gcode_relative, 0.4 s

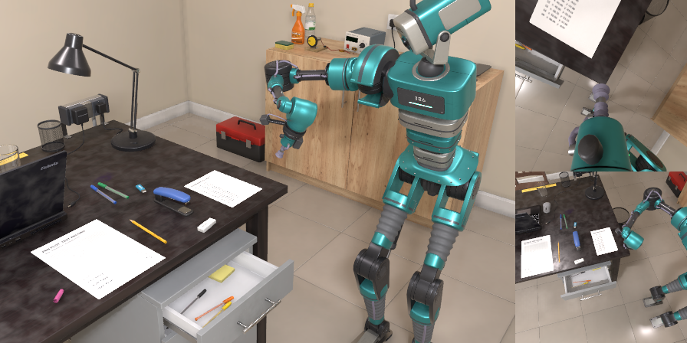R 318 -343 387, 1 -45 -89, -70 -64 32, 40. Camera 1530 545 1108, -69 -56 -46, -63 78 0

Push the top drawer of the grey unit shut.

G91 G1 X27.9 Y58.5 Z-50.5 A-6.9 B2.6 C18.6 S40.0
